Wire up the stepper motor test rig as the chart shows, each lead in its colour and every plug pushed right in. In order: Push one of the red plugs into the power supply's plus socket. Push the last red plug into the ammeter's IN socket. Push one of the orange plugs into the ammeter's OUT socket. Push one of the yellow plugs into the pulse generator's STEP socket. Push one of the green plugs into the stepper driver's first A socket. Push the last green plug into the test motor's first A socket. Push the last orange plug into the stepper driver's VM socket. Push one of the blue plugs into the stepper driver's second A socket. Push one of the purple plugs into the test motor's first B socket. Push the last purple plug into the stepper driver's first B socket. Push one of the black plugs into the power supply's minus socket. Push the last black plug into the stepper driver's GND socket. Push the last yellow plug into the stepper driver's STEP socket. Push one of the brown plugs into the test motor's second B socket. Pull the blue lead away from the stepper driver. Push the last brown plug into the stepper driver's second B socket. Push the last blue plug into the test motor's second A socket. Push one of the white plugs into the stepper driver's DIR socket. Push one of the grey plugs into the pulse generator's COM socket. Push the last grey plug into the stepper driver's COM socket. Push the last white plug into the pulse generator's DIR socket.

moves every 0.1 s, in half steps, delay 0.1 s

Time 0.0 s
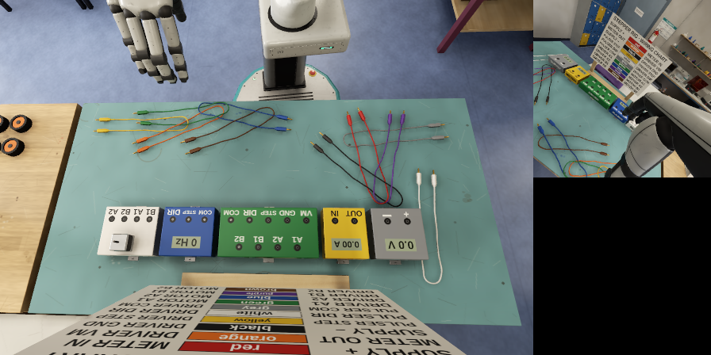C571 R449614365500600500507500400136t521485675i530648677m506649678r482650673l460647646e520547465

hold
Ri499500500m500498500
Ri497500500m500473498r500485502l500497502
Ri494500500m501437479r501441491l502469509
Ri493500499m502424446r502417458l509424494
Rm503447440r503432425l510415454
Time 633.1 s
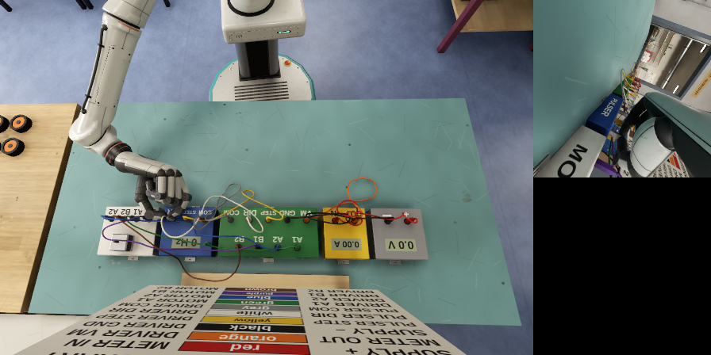C571 R430674280520528406598501521000t524554655i526578657m509564589r485561579l469559572e434604410

R501496504t502506497i501494497
R501494504i501495498
Rt502505497
Rt501505497i501496498m500500501
Rr500500501l501500501
Rm500500502
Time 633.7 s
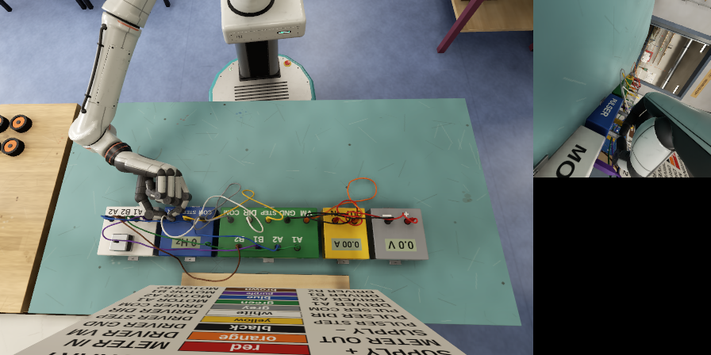C571 R430674280520528406598501521000t525554655i526578657m509564590r485561580l469559573e434604410

Rt500503498i500497499
Rt500501499i500499499m500500499r500500499l500500499
Rt500499500i500501500
Rt500499500i500502500m500500499
R502496502t500498500i500502500
Rt500497500i500503500
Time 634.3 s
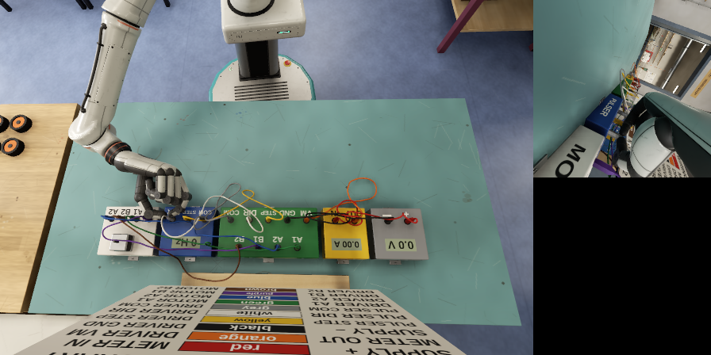C571 R430674280520528406598501521000t524553655i526579657m509564589r486561579l468559572e434603411

Rt500497500i499504500m500498507r500500504l501498505
Rm500499508r500498505l501498504
Rm500500508r500497510l501498508
Rm499501506r500499506l501499504
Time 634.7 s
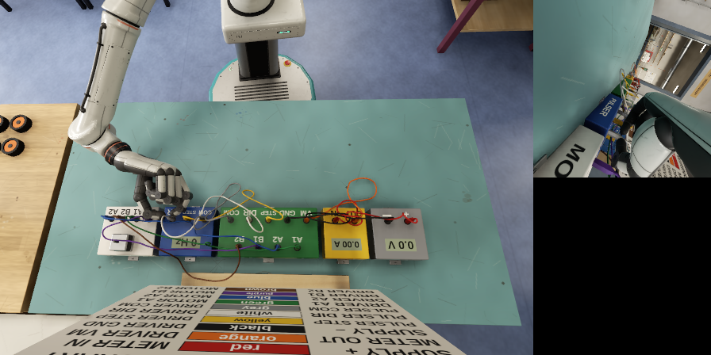C571 R430673280520528406598501521002t524550655i525583657m509562596r486559584l469557576e434603411

Rt500500499m499501505r500501505
R500498502m500500503r500500503l500500502
Rm500500503
Rm500500503r500499502l500500502
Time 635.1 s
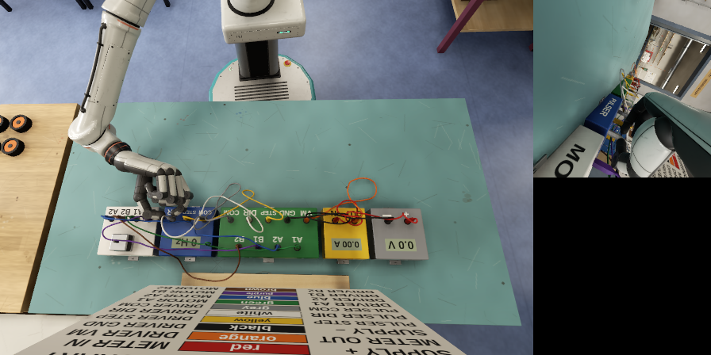C571 R430673280520528406598501521002t524550654i525584657m509563601r486559591l469556581e434603411

Rr500499502l501500502
R501498508m500500502l501500502
R499498516m500499502l501500502
R498498524l500499502
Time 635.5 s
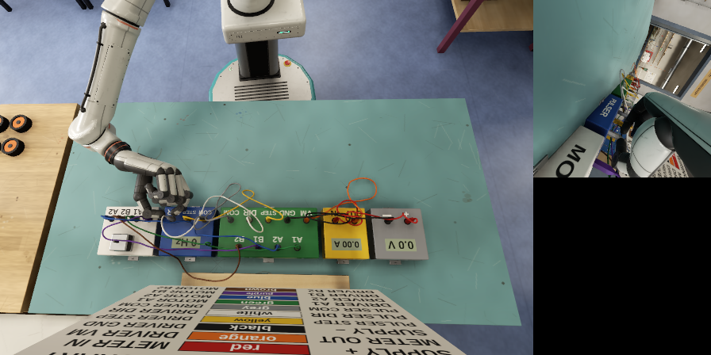C571 R429674282520528406598501521002t524550654i525584657m509562604r486557593l470556584e434602411

R497498528
R496498538
R494498548
R492494549l501500500
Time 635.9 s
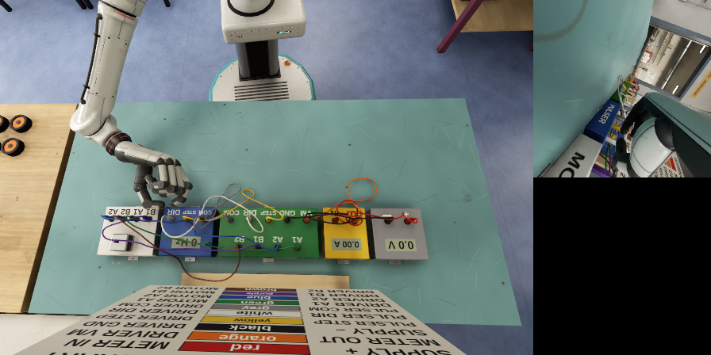C571 R428674290520528406598501521002t524550654i525584657m509562605r486557593l469555585e433596415

R490494547
R493496541
R495496532
R497496516
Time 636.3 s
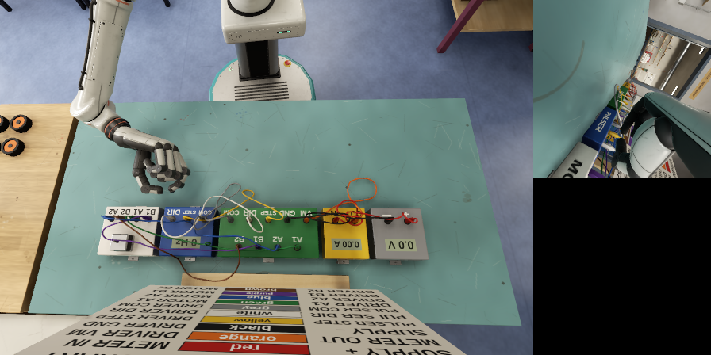C571 R426673298520527406598501521002t524550654i525584657m509562605r486557593l470555585e432591419

hold
hold
R502498502
R501496504
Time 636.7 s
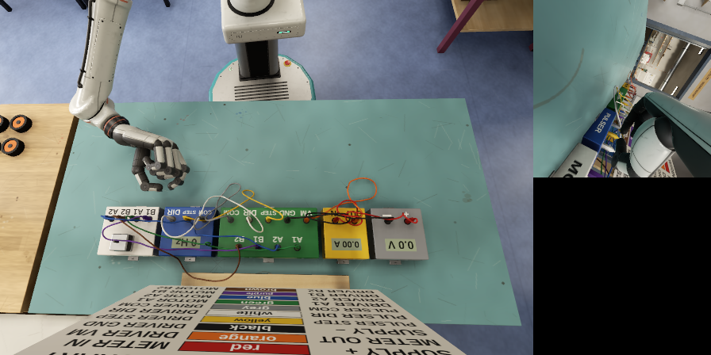C571 R426673299520528406598501521002t524550654i525584657m509562605r486557593l470555585e432591419

R498494510
R497490520
R493482529
R490474537
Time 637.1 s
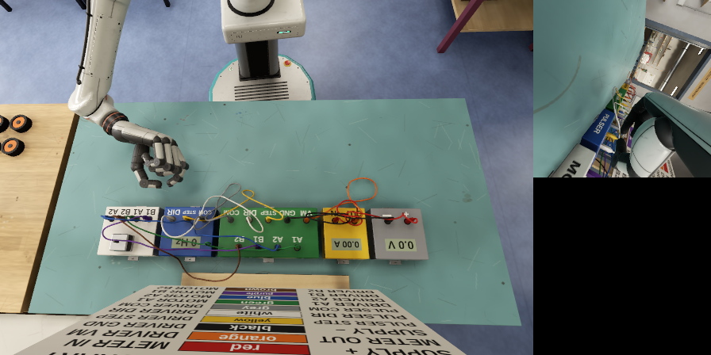C571 R425671302520528406598501521002t524550654i525584657m509562605r486557593l470555585e432588421

R489466543
R490460549t500497500i500502499
R488454547t500492500i499508499
R489450541t499486502i498513499
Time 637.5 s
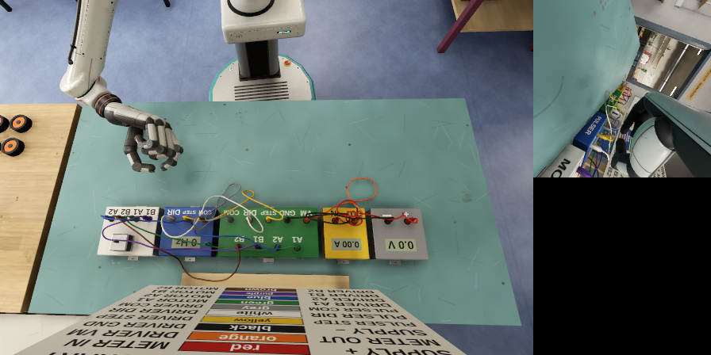C571 R422663312520528406598501521006t524547654i525587656m509562605r486557593l470555585e433580428

R490448535t498484503i497516503
R490448533t496484512i497516513
R489450529t497486517i498512520
R490452525t502486516i499511514
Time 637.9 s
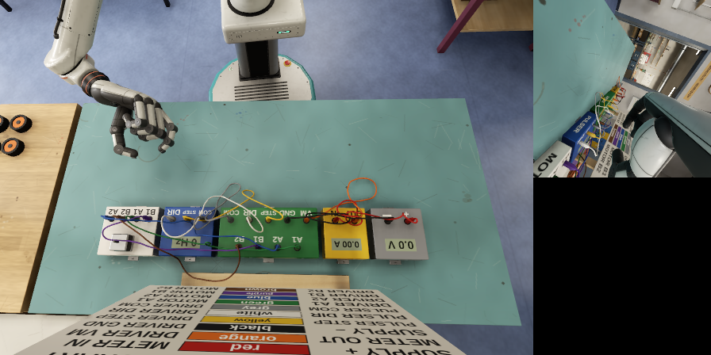C571 R419652319520528406598501521038t521526667i521609671m509562605r486557593l470555585e435573435

R492456523t502483510i500514507
R495462519t501483504i500519502
R496468513t502481501i500520501
R497476508t503481500i500517501
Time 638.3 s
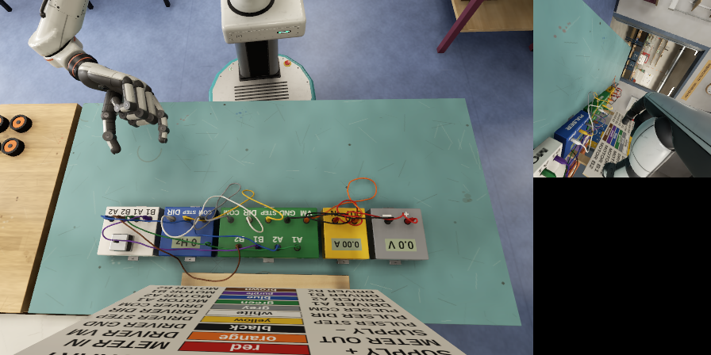C571 R418644323520528406598501521071t523504677i521630678m509562605r486557593l470555585e437570439

R499488504t499483499i501513500
Rt497487498i501512498
hold
hold
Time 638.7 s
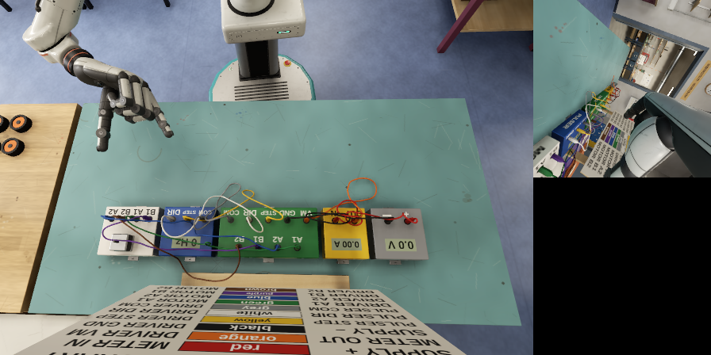C571 R417642323520528406598501521098t522485675i522646677m509562605r486557593l470555585e437569439

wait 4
R502496502
hold
hold
hold
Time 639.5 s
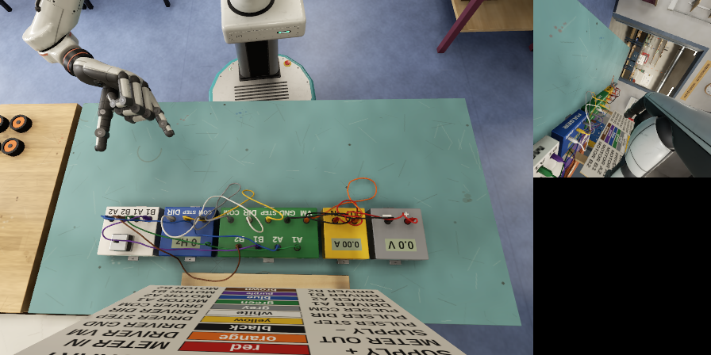C571 R417642324520528406598501521099t522484675i522646677m509562605r486557593l470555585e437569439

hold
hold
hold
hold
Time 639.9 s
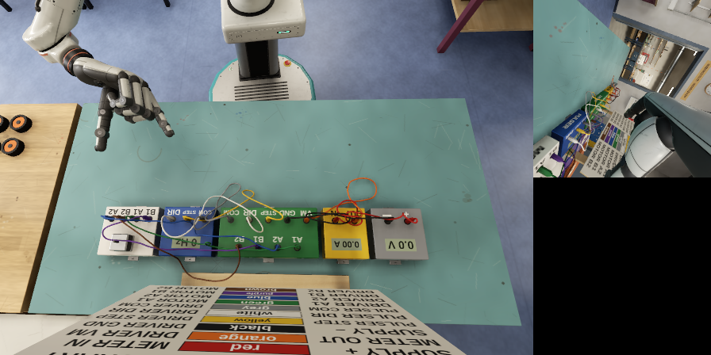C571 R417642323520528406598501521099t522484675i522646677m509562605r486557593l470555585e437569439

hold
hold
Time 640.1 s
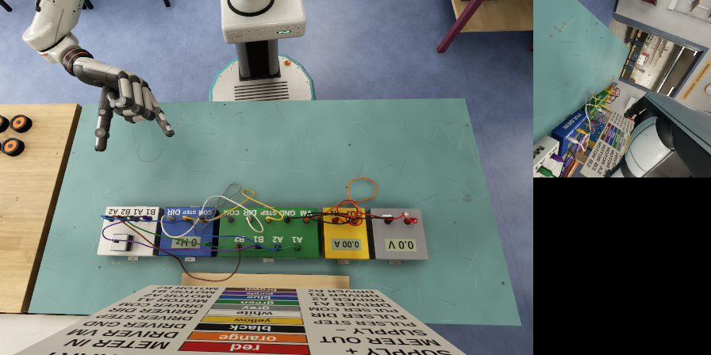C571 R417642323520528406598501521099t522484675i522646677m509562605r486557593l470555585e437569439

hold
hold
hold
hold
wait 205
done
